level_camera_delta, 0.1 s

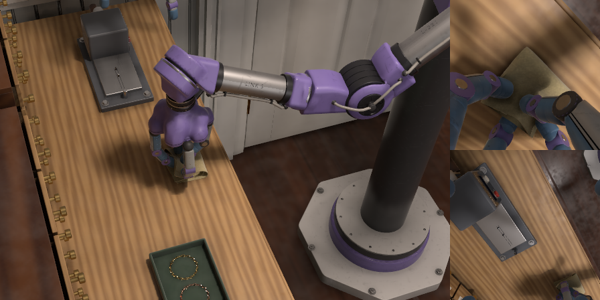R -132 1061 1374, 0 100 0, 55 0 -83, 195, tips 0 -110 179, 109 0 179, 0 109 179, -109 0 179. L -44 1282 1052, 1 100 0, 96 -1 28, 4, tips 0 5 176, 32 0 179, 0 -18 180, -32 0 179. Camera 2172, 3 76 64, 100 -4 0

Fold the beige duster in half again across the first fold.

R500500500 L500500500500500500505t500500499i500500500m500494500r500500500
